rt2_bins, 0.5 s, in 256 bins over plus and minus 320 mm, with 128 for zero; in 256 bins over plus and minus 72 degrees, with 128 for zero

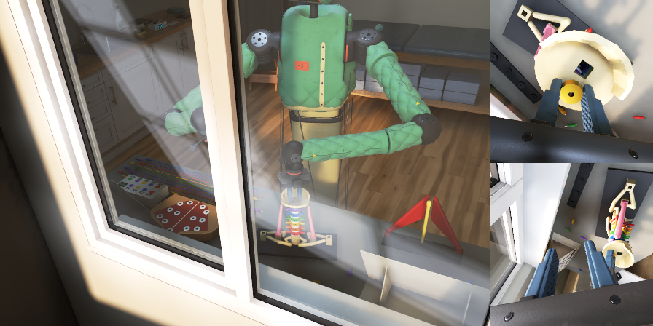R 828 -235 1195, 25 45 -85, -90 -22 -38, 34. L 742 -10 1023, 1 0 -100, -42 91 0, 26. Base. Camera 2169 185 2097, -82 -22 -53, -22 97 -7

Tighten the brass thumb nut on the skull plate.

0 128 128 128 128 128 128 177 128 128 128 128 129 26 255 128 128 128
